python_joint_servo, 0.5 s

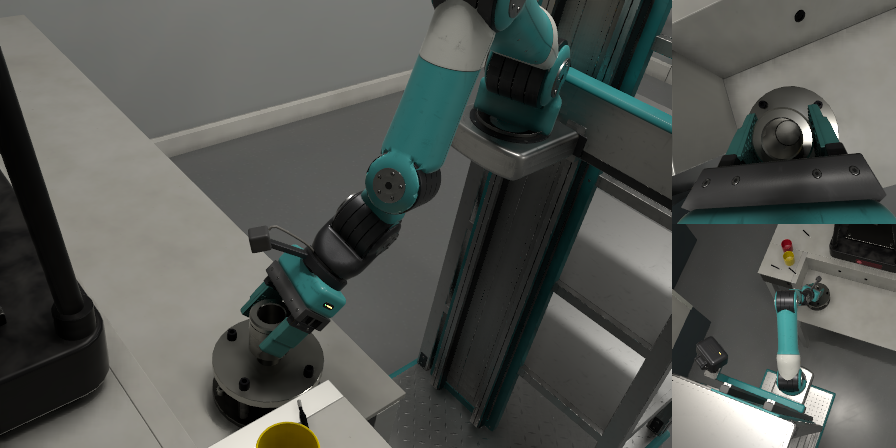R joints -18 50 112 21 -21 -150, 763 -26 124, 67 -14 -73, -20 -98 0, 56. Torso joints 706. Camera 1125 462 767, -55 -58 -61, -78 62 11
arm.servo_j([-0.308, 0.877, 1.962, 0.370, -0.360, -2.617])
arm.gripper.move(0.056)
torso.move(0.706)

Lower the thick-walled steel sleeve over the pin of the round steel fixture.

arm.servo_j([-0.308, 0.883, 1.960, 0.371, -0.363, -2.614])
arm.gripper.move(0.046)
